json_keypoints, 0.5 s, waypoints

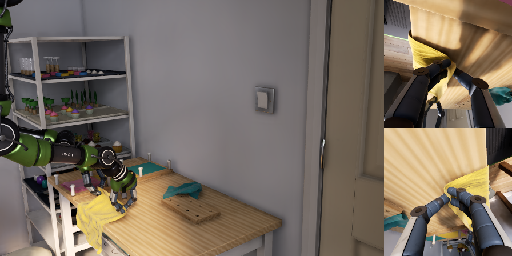R 430 -132 821, 11 31 -95, -93 36 1, 0, tips 0 -3 145, 12 7 148, -12 11 146. L 421 73 823, 11 -31 -94, 98 19 5, 0, tips 0 7 146, 12 -3 148, -12 -4 147. Base. Camera -134 -1303 1383, 59 78 -21, 80 -60 -3
{"right": {"points": [417.1, -168.7, 934.7, 439.2, -135.3, 821.2, 420.6, -128.1, 821.4], "thumb": [0.0, -3.2, 145.4], "index": [11.5, 6.9, 147.9], "middle": [-11.5, 10.6, 146.1]}, "left": {"points": [407.2, 110.1, 936.4, 430.5, 74.8, 823.6, 410.9, 70.9, 822.6], "thumb": [0.0, 7.5, 145.5], "index": [11.5, -2.6, 147.9], "middle": [-11.5, -4.4, 146.6]}, "base": [0.0, 0.0, 0.000]}

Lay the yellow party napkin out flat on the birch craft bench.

{"right": {"points": [505.0, -168.3, 933.4, 520.3, -135.1, 818.7, 501.6, -128.2, 819.9], "thumb": [0.0, 2.8, 143.2], "index": [11.5, -1.3, 144.7], "middle": [-11.5, 6.9, 144.5]}, "left": {"points": [495.1, 109.9, 933.7, 511.6, 74.4, 819.8, 491.9, 70.8, 819.8], "thumb": [0.0, -3.4, 140.6], "index": [11.5, 8.2, 142.8], "middle": [-11.5, 3.7, 143.3]}}
